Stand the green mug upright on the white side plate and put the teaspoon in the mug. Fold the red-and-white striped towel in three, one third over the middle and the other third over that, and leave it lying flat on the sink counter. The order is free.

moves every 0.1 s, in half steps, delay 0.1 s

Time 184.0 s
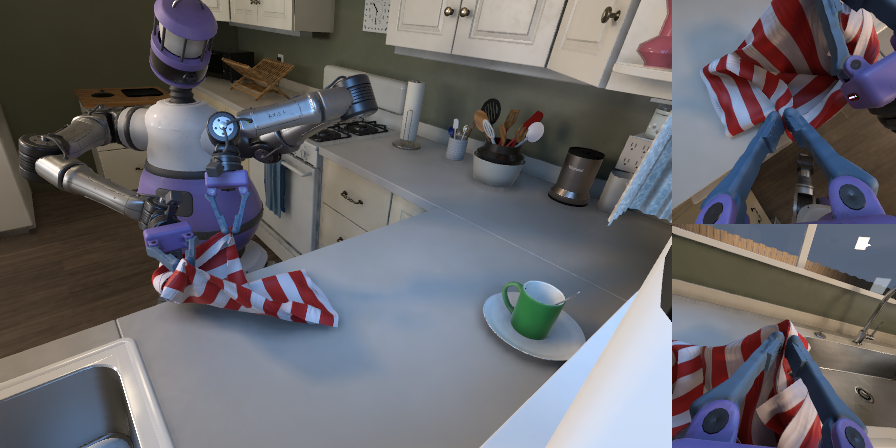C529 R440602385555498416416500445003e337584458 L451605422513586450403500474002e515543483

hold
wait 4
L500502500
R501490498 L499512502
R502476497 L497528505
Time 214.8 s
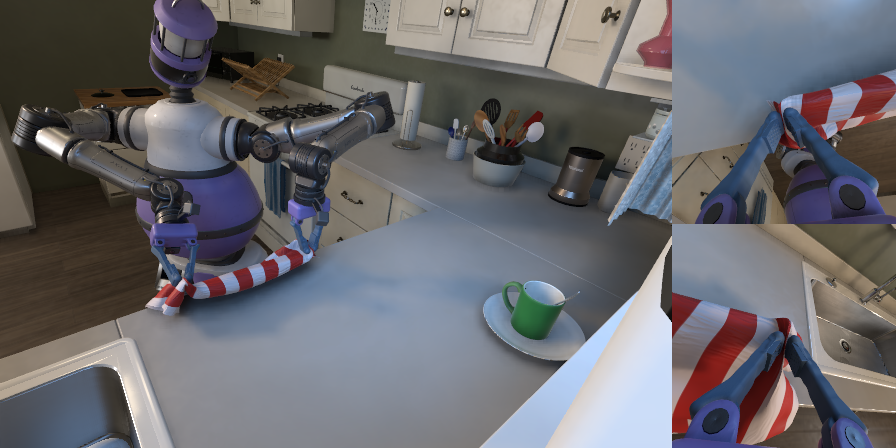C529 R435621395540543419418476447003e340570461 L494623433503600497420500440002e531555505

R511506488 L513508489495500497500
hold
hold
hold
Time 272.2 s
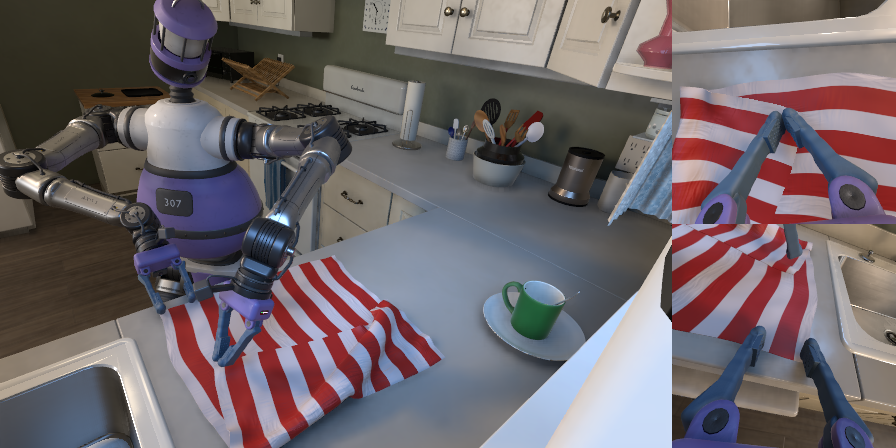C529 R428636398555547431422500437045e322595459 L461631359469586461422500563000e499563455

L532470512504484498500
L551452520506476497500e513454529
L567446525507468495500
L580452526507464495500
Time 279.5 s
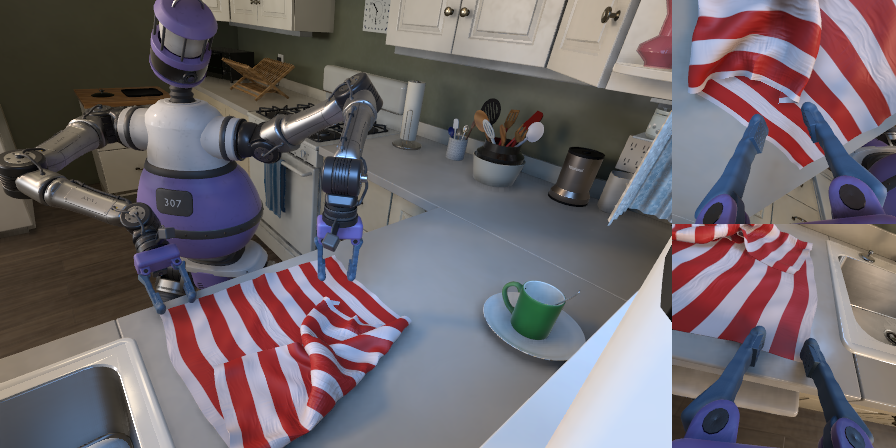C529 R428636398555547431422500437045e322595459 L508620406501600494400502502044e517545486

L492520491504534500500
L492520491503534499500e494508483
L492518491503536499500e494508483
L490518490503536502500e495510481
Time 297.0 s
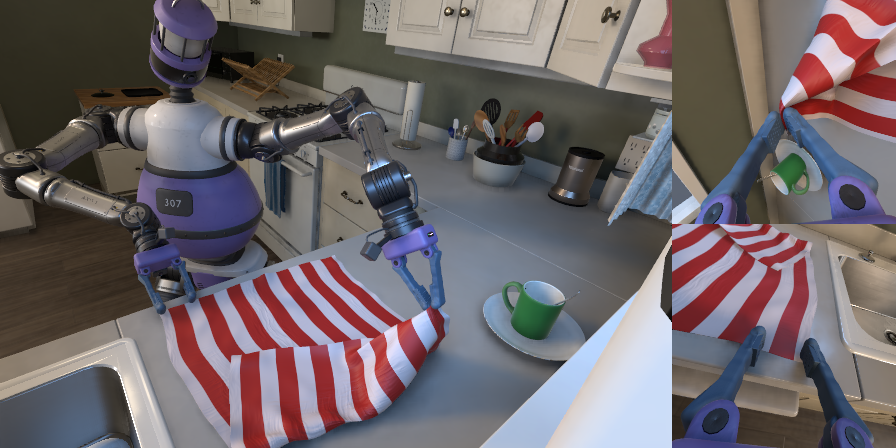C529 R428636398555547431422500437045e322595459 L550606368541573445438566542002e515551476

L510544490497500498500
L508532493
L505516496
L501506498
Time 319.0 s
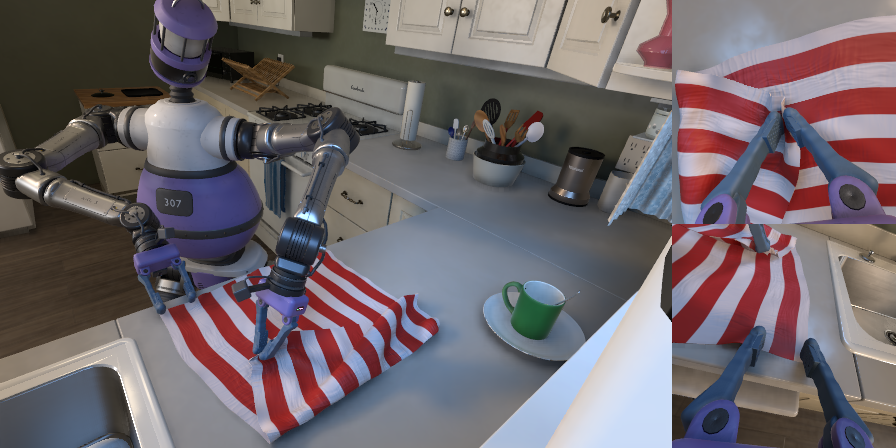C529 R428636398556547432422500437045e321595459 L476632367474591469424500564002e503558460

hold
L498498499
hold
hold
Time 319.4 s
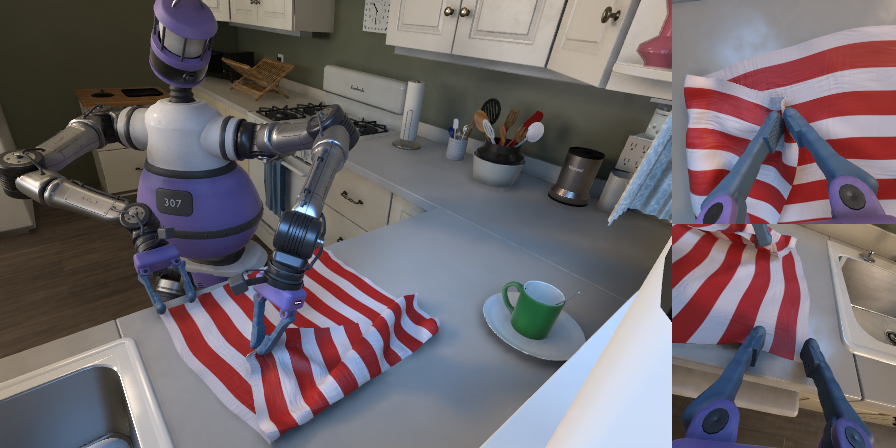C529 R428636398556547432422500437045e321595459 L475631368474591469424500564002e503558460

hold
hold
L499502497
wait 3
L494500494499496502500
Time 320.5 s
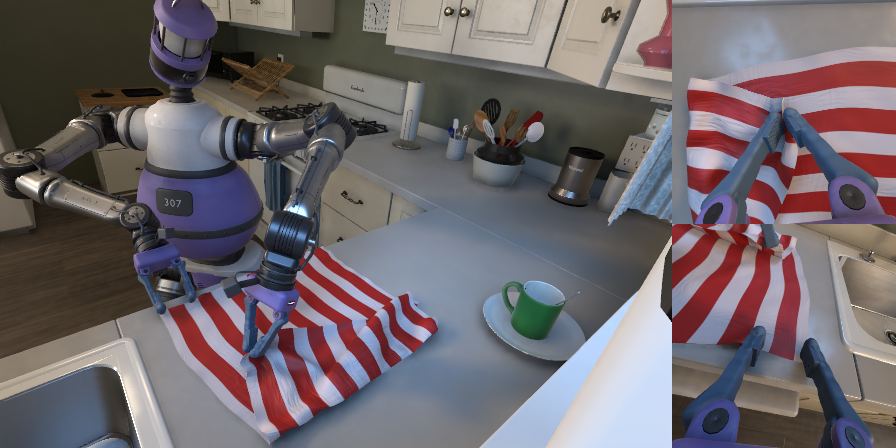C529 R428636398556547432422500437045e321595459 L471631364476590463416500554002e500557459

L470504476495476504500
L471506474494476503500
L474508473494476503500e476498486
L480506479495482501500e484502488
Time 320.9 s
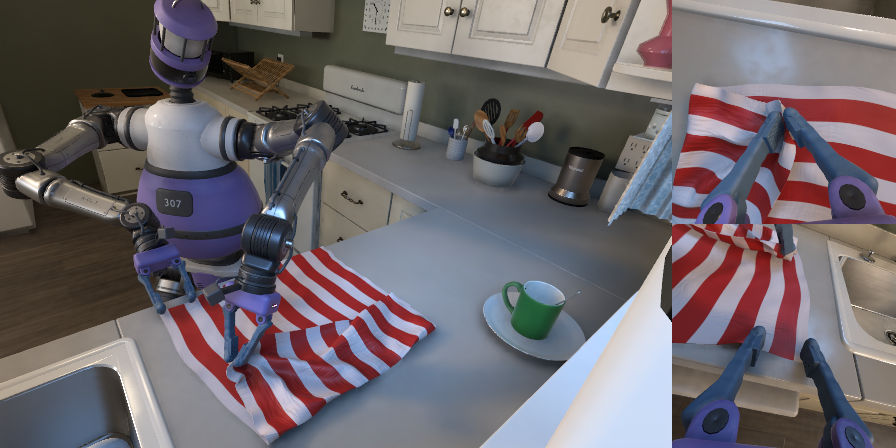C529 R428636398556547432422500437045e321595459 L465631358481587455408500538002e495556456

L487506486497488501500
L492502493497494501500
hold
hold
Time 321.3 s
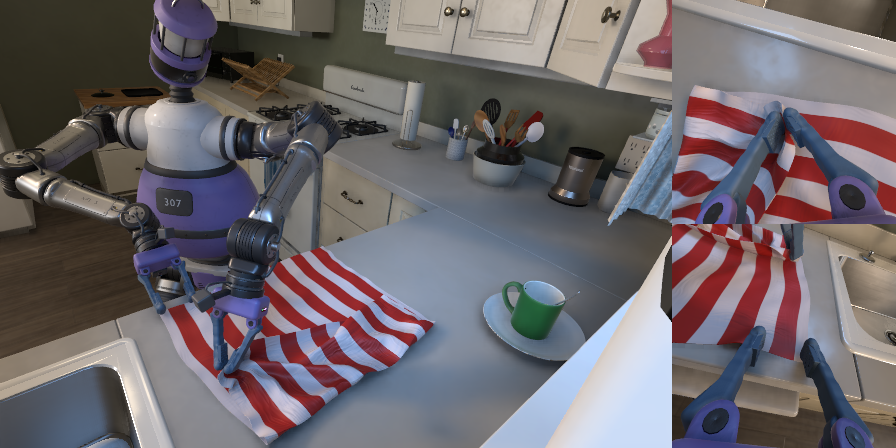C529 R428636398556547432422500437045e321595459 L463632357484586452406500533002e493556455

hold
hold
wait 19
L497508501502504501500
L495516504503508499500
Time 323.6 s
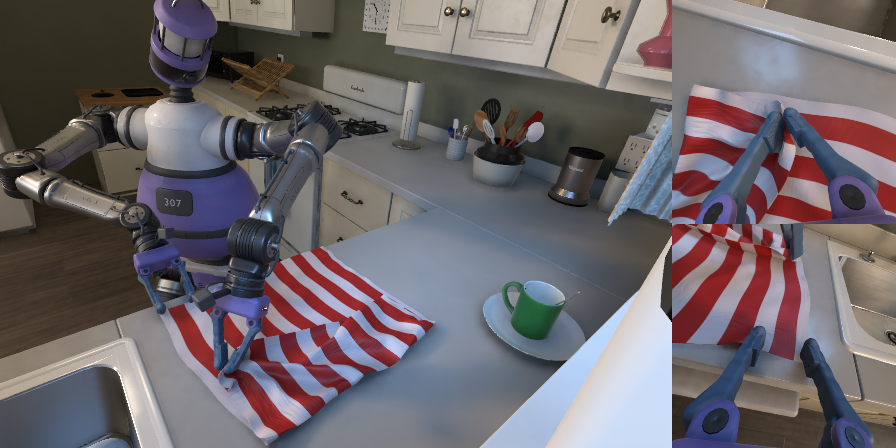C529 R428636398556547432422500437045e321595459 L462632357483587453406500534002e493556454

L493522508505512499500
L490524510505516499513
L489516507
L489506507501504498526
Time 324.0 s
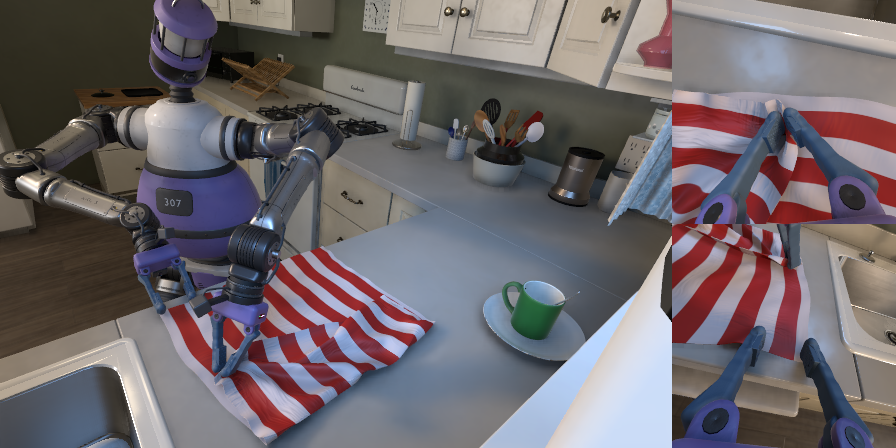C529 R428636398556547432422500437045e321595459 L461637359480588457409500542014e494559454

L487498506
L488498505500500500511
L490494506
L493486505
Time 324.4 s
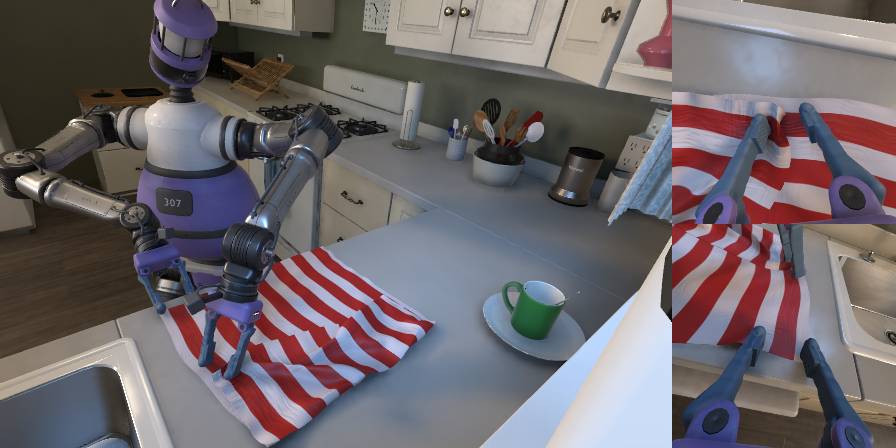C529 R428636398556547432422500437045e321595459 L458636360480588457410500543039e493557454

L496464502
L500446504503498499504
L519438515505492499500
L539442529507486500500
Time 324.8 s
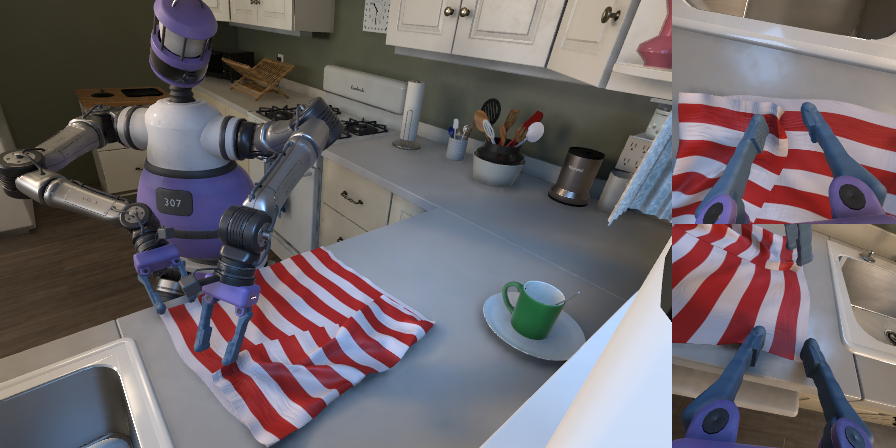C529 R428636398556547432422500437045e321595459 L459625362482589458408500540043e494551457

L561452542512478500500e543478541
L576464553515474497500e547484546
L581470556516472496500
L581470556516472496500
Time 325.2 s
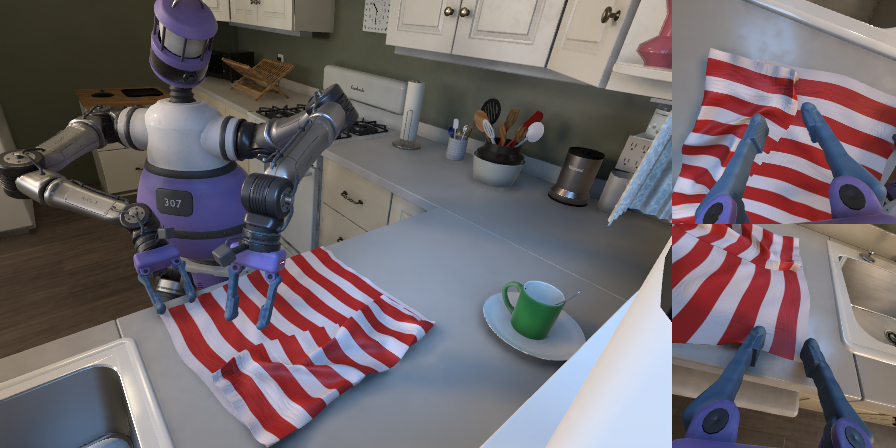C529 R428636398556547432422500437045e321595459 L474616373490593464403498523043e503546467

L581470556515472497500
L583472557515470497500
L583478560515470497500
L583484560515468497500
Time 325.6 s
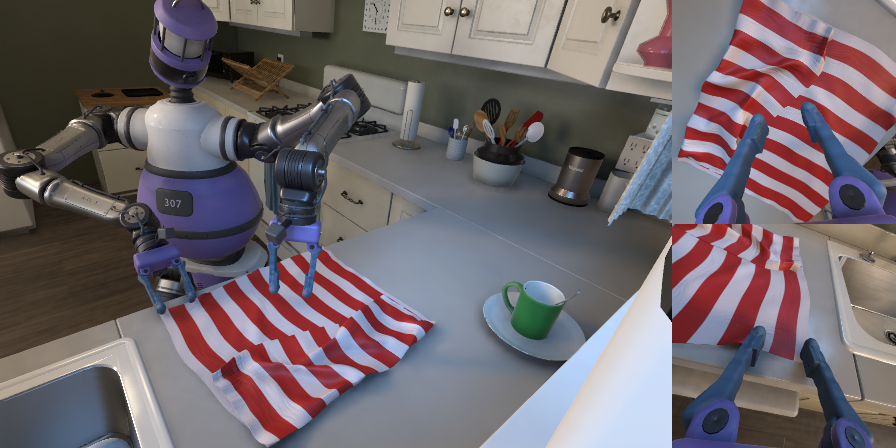C529 R428636398556547432422500437045e321595459 L492609386498596473400498500043e511543478

L584492558514466499500
L584500558512466500500
L583506557511466502500
L581508556511466502500
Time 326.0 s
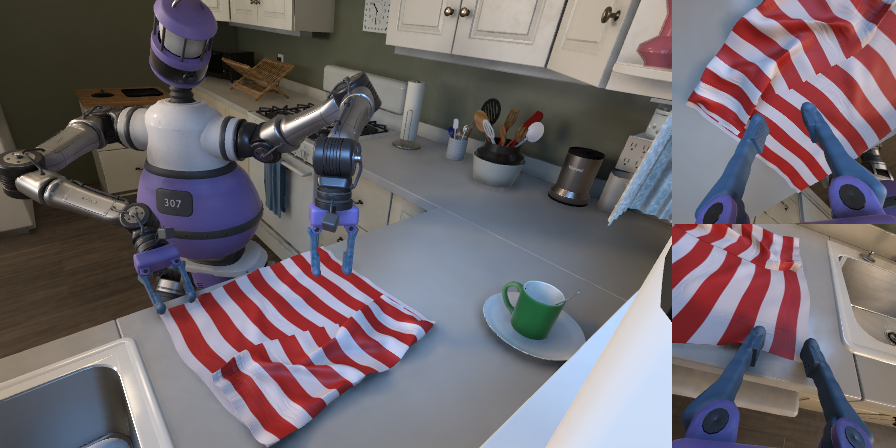C529 R428636398556547432422500437045e321595459 L510608400503598481403498475043e518544489

L581508556511464502500e525506537
L577508554511466502500e519506534
L563506543509474501500
L545506531506480501500
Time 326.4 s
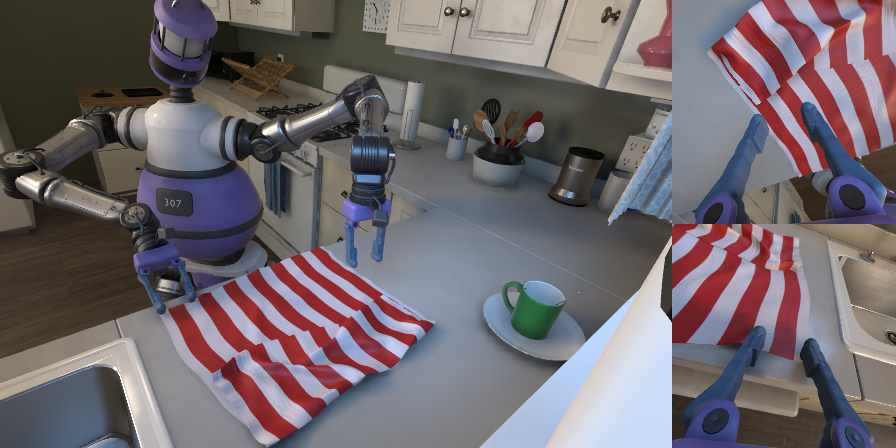C529 R428636398556547432422500437045e321595459 L525610411505599489412499453043e524546497

L522504513
L508502502
hold
hold
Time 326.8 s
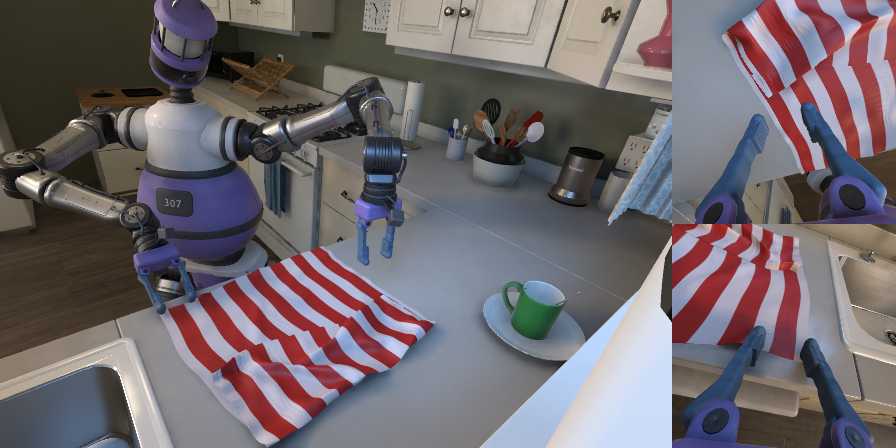C529 R428636398556547432422500437045e321595459 L528610413505599490414499449043e524547498

L501504498503506499500
L503508499503516499500
L504514498503526499500
L505518496504532500500
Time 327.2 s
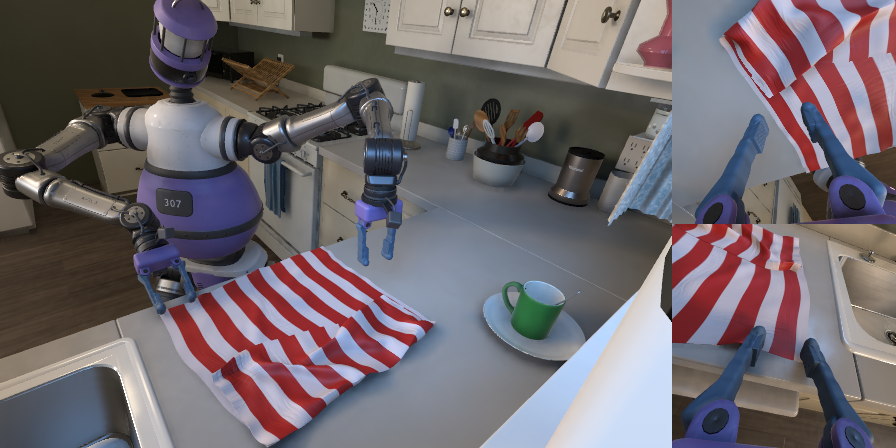C529 R428636398556547432422500437045e321595459 L529612413505600492409501459043e525548497

L506518494504536500500
L505518496504536500500
L505518496504536500500
L505518496503536499497
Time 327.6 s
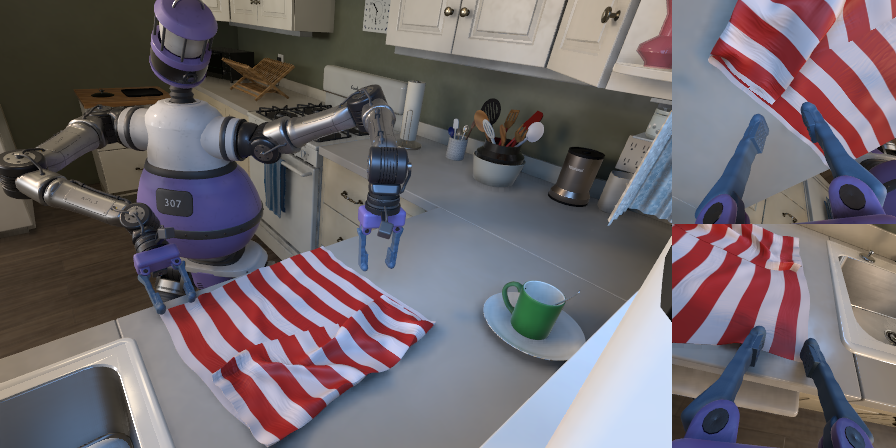C529 R428636398556547432422500437045e321595459 L530615412502600494401502485043e526552495

L505518496502536501500
L506518497503536502500
L506516497504536500500
L505518496503536499500
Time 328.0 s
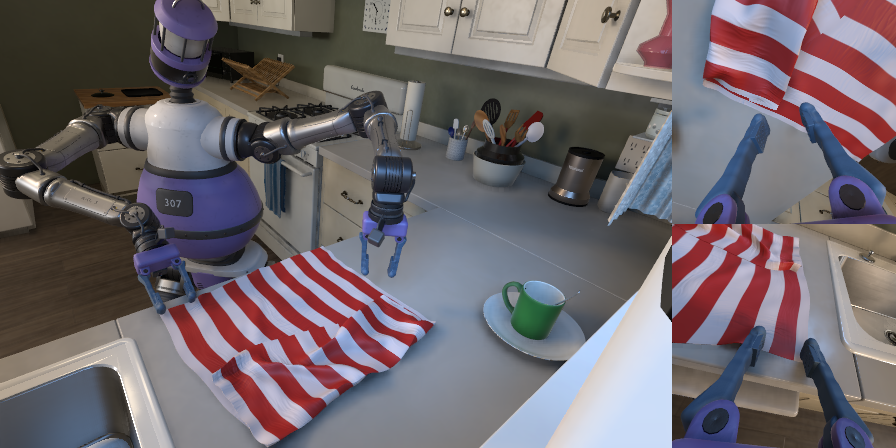C529 R428636398556547432422500437045e321595459 L531619412500600496401501513040e527555493

L505518496503536499500
L506518494504536500500
L506520494504536500500
L505522496503534499500
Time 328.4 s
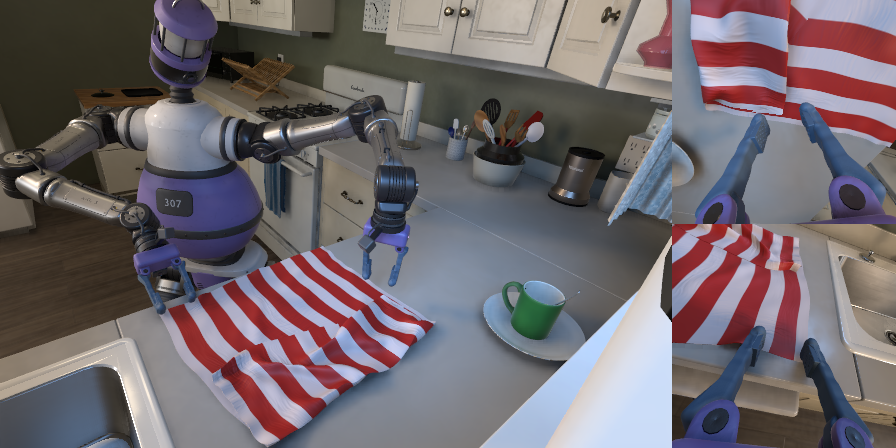C529 R428636398556547432422500437045e321595459 L532624411500600499410500543040e526557490

L506534497503534499500
L506544494500534500500
L504548493500526500500
L502546497500516500500e498508487
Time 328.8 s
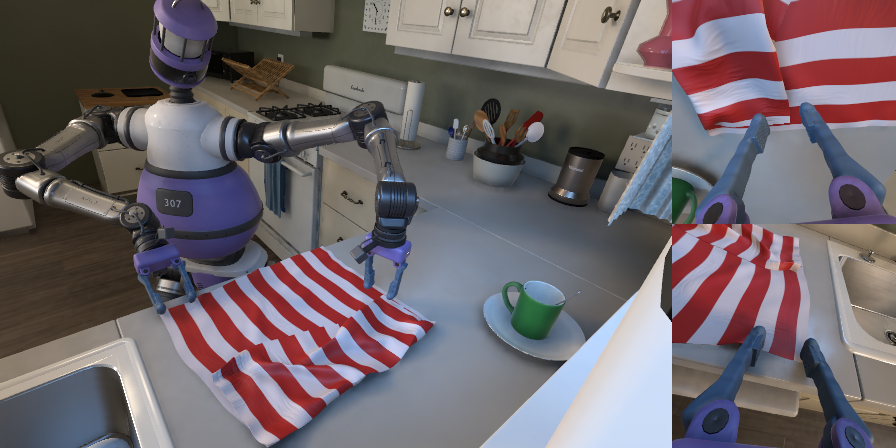C529 R428636398556547432422500437045e321595459 L533632410500600500421500561040e527560488

L501536498
L501522498
L501510498
L498504499
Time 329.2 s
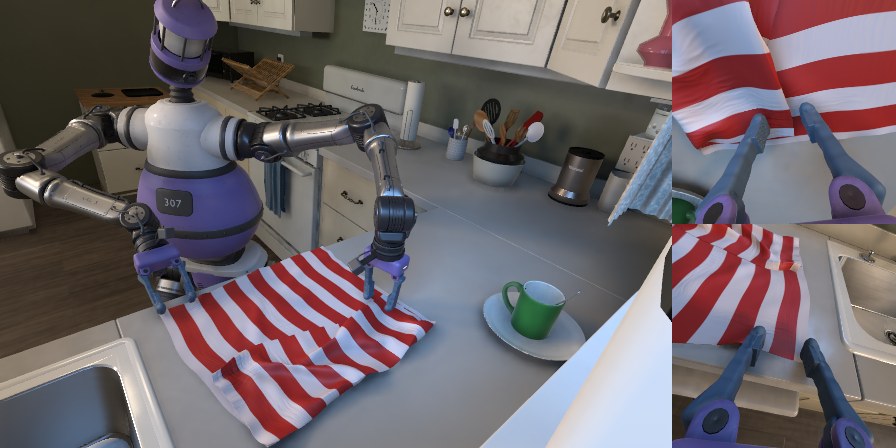C529 R428636398556547432422500437045e321595459 L534637410500600500422500563040e526561486

L498502499
L501502498500500500493
hold
hold
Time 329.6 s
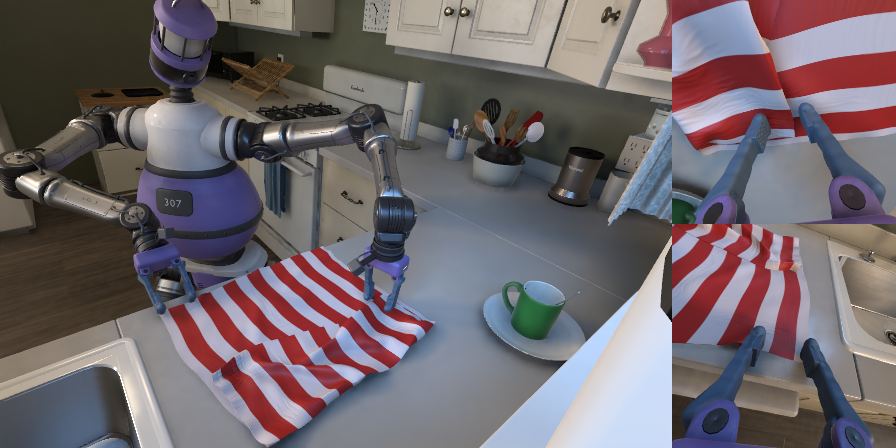C529 R428636398556547432422500437045e321595459 L534637410500600500422500563033e526561486

hold
L501502498500500500489
L502502497
L505502496500500500490
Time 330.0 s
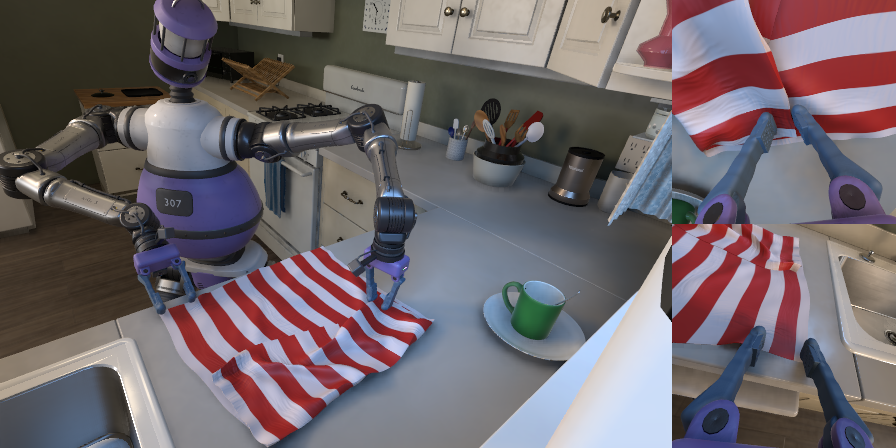C529 R428636398556547432422500437045e321595459 L534637409500600500422500563022e526561486

L505502496
L505502496500500500494
L503502495500500500494
L502506497
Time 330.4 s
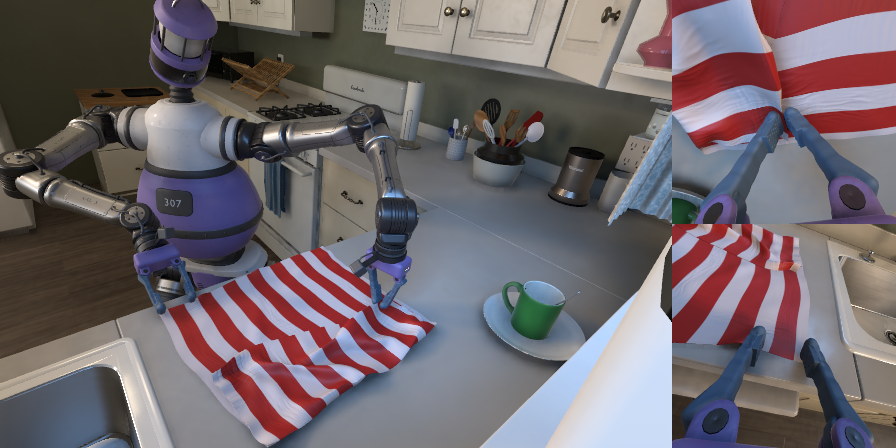C529 R428636398556547432422500437045e321595459 L535637408500600500422500563002e526561485

L504508498502500501495
hold
L503506499500500500500
L504500498
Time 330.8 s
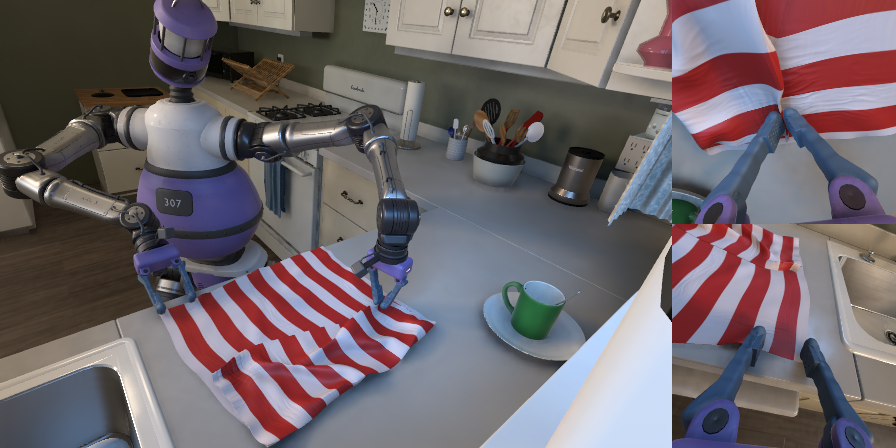C529 R427636398556547432422500437045e321595459 L535637408500600500422500563002e526561485

L506494497
L507482495
L507466495500502500500
L505458499500506500500
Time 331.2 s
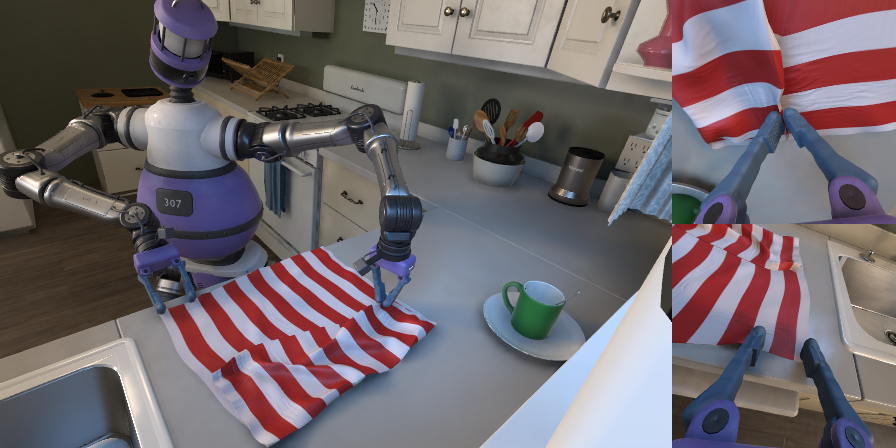C529 R427636398556547432422500437045e321595459 L537633408500600500423500563002e525560485

L505458503500508500500
L501464505501508498500
L500474504501506498500
L501484503500504500500
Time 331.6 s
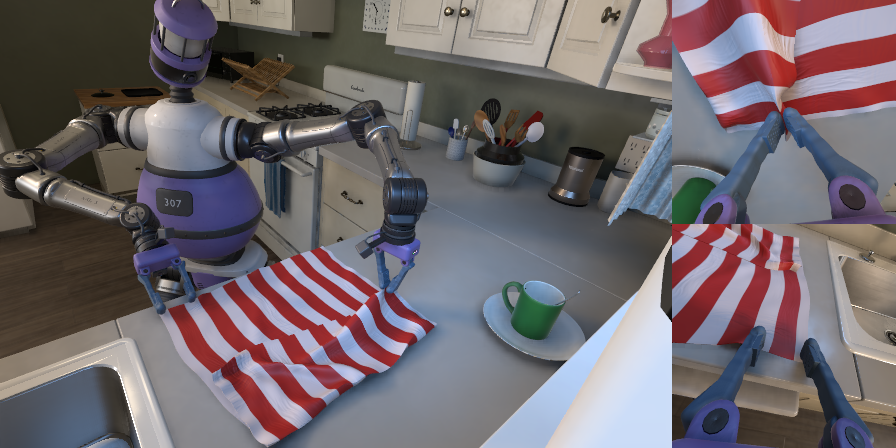C529 R427636398556547432422500437045e321595459 L537624409500600500427501568002e525558487

hold
hold
hold
hold
hold
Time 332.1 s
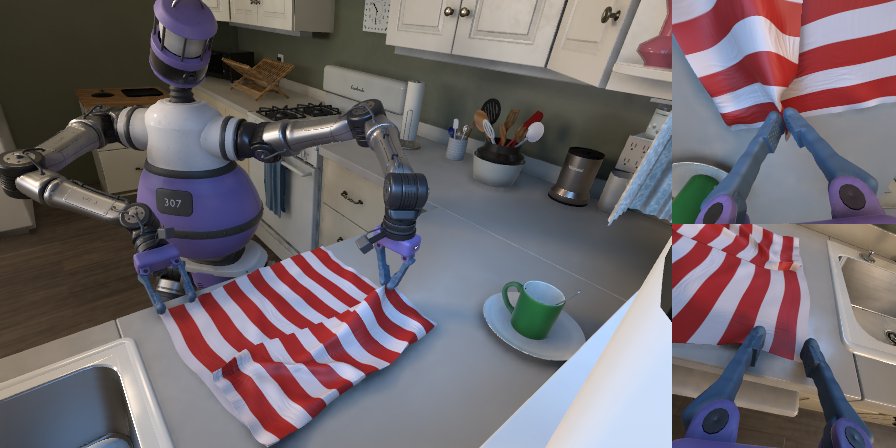C529 R428636398556547432422500437045e321595459 L537624409500600500427500568002e526558487

L495502504507502504500
L490504513515502511500
L486506520520504516500
L484508523526504520500
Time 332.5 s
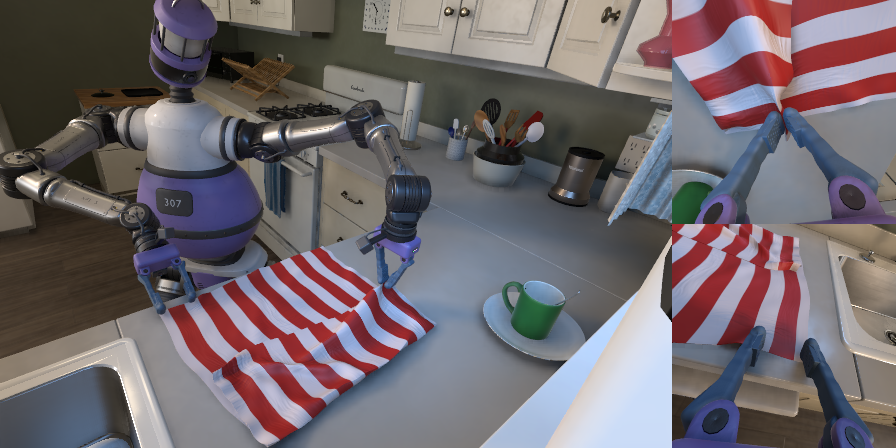C529 R427636398556547432422500437045e321595459 L535625412493599509428489569002e524559484

L490516517524504519500
L498524503516502512500
L510528487503502502500
L517530475492500493500
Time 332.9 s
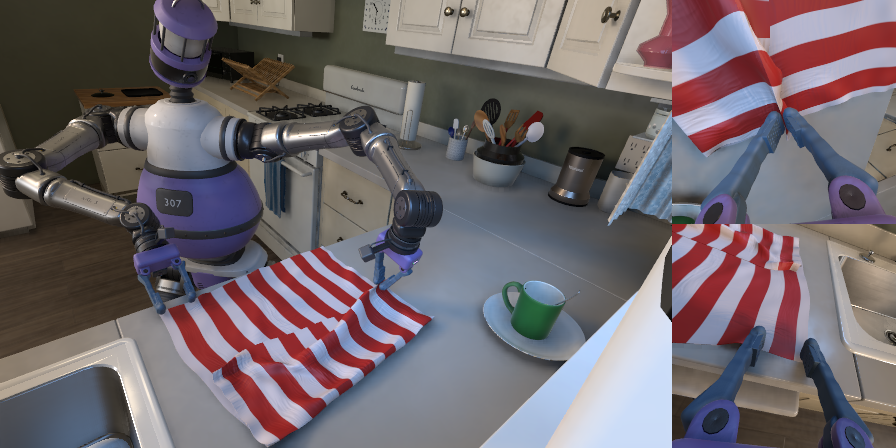C529 R427636398556547432422500437045e321595459 L535630412485597520431476569002e521562477

L521532473482500487500
L521532473475500483500
L514528483475500483500
L504522493480500484500
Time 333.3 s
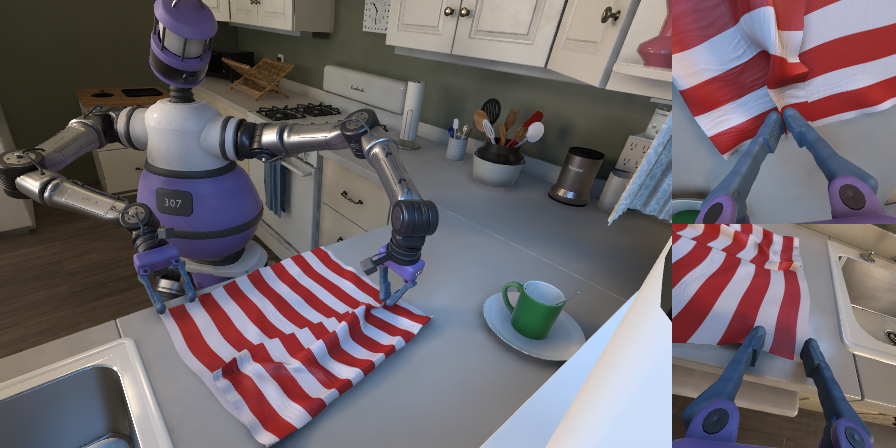C529 R428636398556547432422500437045e321595459 L539636408496600506430493571002e523563481

L492514507487500490500
L484506520
L484506523
L488506516
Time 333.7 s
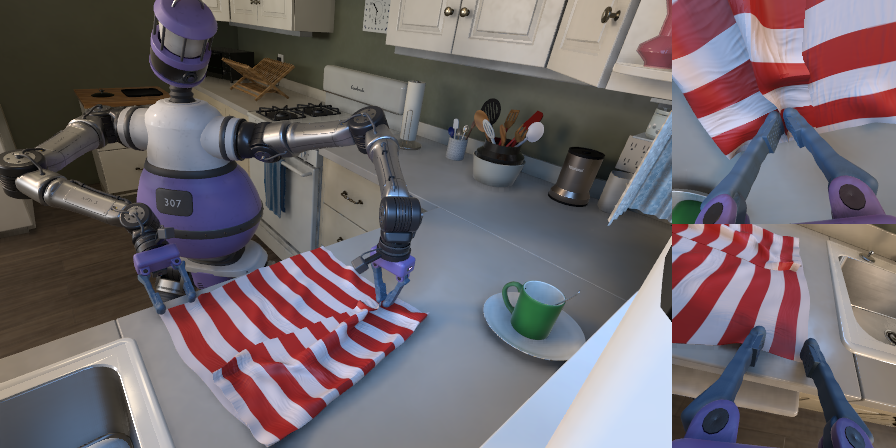C529 R427636398556547432422500437045e321595459 L536637411500600499429501571002e528563488

L495506509
L500506504
hold
hold
L498506503502500501510
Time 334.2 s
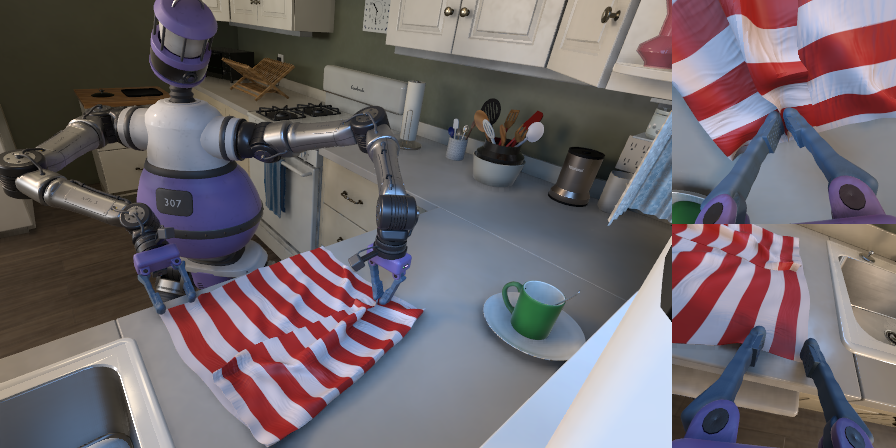C529 R427636398556547432422500437045e321595459 L535637412500600499430501571002e528563489

L497506505502500501515
L495506509
L492500509500500500511e502494508
L492500509e502494508
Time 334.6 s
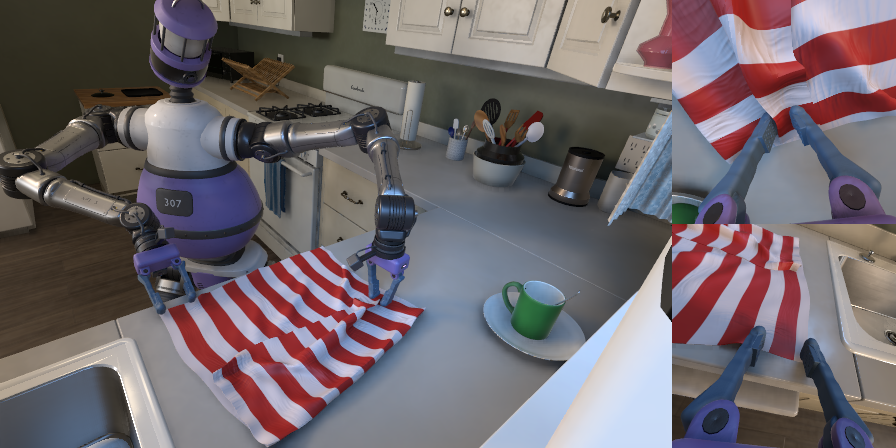C529 R427636398556547432422500437045e321595459 L534637413500600500430500571028e529563491

L491500508500500500509
L493494508
L494484506
L496464500
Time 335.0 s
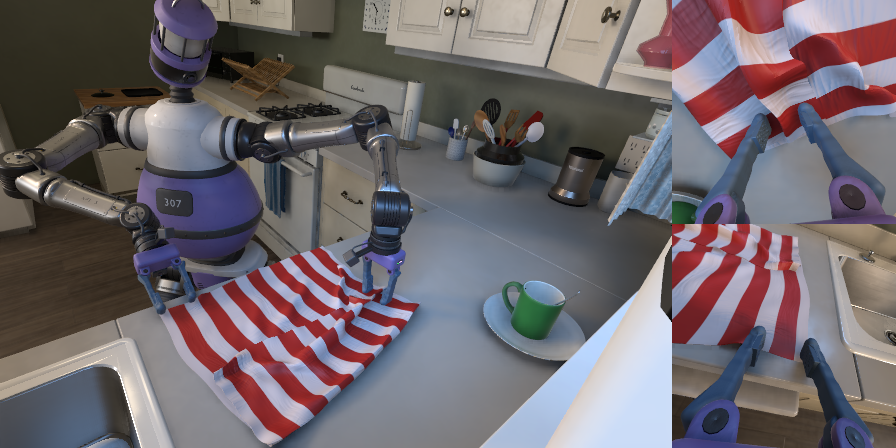C529 R428636398556547432422500437045e321595459 L532635415500600499430500571037e530562493

L495448493502500501509
L487440471
L475446448501500498511
L463454428
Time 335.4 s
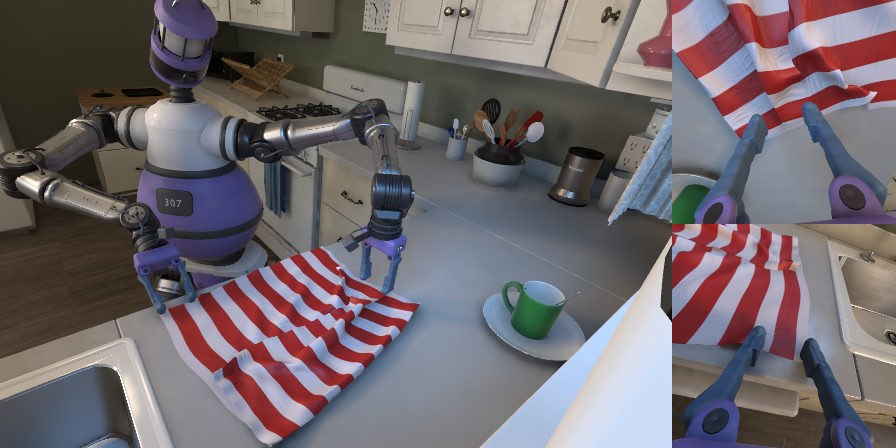C529 R427636398556547432422500437045e321595459 L529623409500600500430500571057e525556488

L458464420500500500505
L465476433
L474484453
R501508498 L486492476
